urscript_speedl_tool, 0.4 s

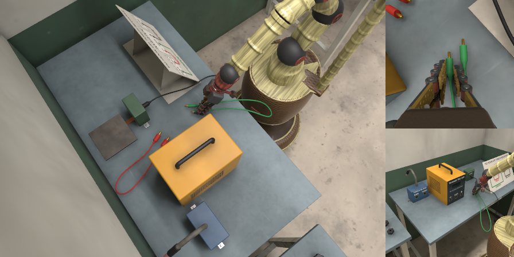R -10 1291 563, -43 89 -16, -4 16 99, 14. Base. Camera 2136, -3 94 34, 100 4 0

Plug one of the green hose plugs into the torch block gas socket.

speedl(in_tool([0.012, -0.017, -0.059, 0.01, -0.01, -0.02]), a=5)
rq_move(254)
set_base([0.000, 0.000, 0.000])
